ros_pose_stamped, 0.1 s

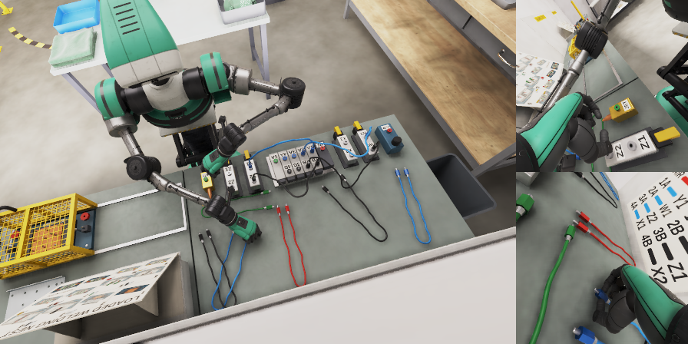R 642 162 -2, 23 -12 -97, 49 87 0, 5, tips 17 33 106, 18 61 108, 6 43 74, -10 40 66, -22 40 59. L 392 111 142, 0 0 -100, -12 99 0, 12, tips 17 -28 107, 17 -66 108, 7 -43 74, -10 -40 66, -21 -39 60. Base. Camera 888 234 992, -46 3 -89, 25 96 -9
right_pose: {position: {x: 0.6418, y: 0.1619, z: -0.0015}, orientation: {x: 0.249, y: 0.960, z: -0.032, w: 0.126}}
right_gripper: {position: 0.0047}
right_thumb: {thumb_x: 0.0173, thumb_y: 0.0326, thumb_z: 0.1063}
right_index: {index_x: 0.0179, index_y: 0.0612, index_z: 0.1081}
right_middle: {middle_x: 0.0064, middle_y: 0.0433, middle_z: 0.0742}
right_ring: {ring_x: -0.0104, ring_y: 0.0399, ring_z: 0.0658}
right_little: {little_x: -0.0217, little_y: 0.0395, little_z: 0.0590}
left_pose: {position: {x: 0.3921, y: 0.1110, z: 0.1420}, orientation: {x: -0.059, y: 0.998, z: -0.002, w: 0.000}}
left_gripper: {position: 0.0115}
left_thumb: {thumb_x: 0.0174, thumb_y: -0.0281, thumb_z: 0.1069}
left_index: {index_x: 0.0175, index_y: -0.0658, index_z: 0.1078}
left_middle: {middle_x: 0.0067, middle_y: -0.0435, middle_z: 0.0738}
left_ring: {ring_x: -0.0102, ring_y: -0.0405, ring_z: 0.0656}
left_little: {little_x: -0.0214, little_y: -0.0387, little_z: 0.0597}
base: {forward: 0.0000, left: 0.0000, turn_left: 0.000}

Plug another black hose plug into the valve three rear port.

right_pose: {position: {x: 0.6418, y: 0.1619, z: -0.0016}, orientation: {x: 0.249, y: 0.960, z: -0.032, w: 0.126}}
right_gripper: {position: 0.0043}
right_thumb: {thumb_x: 0.0173, thumb_y: 0.0306, thumb_z: 0.1053}
right_index: {index_x: 0.0179, index_y: 0.0602, index_z: 0.1071}
right_middle: {middle_x: 0.0064, middle_y: 0.0433, middle_z: 0.0736}
right_ring: {ring_x: -0.0104, ring_y: 0.0398, ring_z: 0.0658}
right_little: {little_x: -0.0215, little_y: 0.0395, little_z: 0.0587}
left_pose: {position: {x: 0.3920, y: 0.1109, z: 0.1419}, orientation: {x: -0.059, y: 0.998, z: -0.002, w: 0.000}}
left_gripper: {position: 0.0117}
left_thumb: {thumb_x: 0.0173, thumb_y: -0.0282, thumb_z: 0.1069}
left_index: {index_x: 0.0172, index_y: -0.0666, index_z: 0.1076}
left_middle: {middle_x: 0.0067, middle_y: -0.0435, middle_z: 0.0739}
left_ring: {ring_x: -0.0103, ring_y: -0.0406, ring_z: 0.0653}
left_little: {little_x: -0.0212, little_y: -0.0387, little_z: 0.0598}
base: {forward: 0.0000, left: 0.0001, turn_left: 0.000}
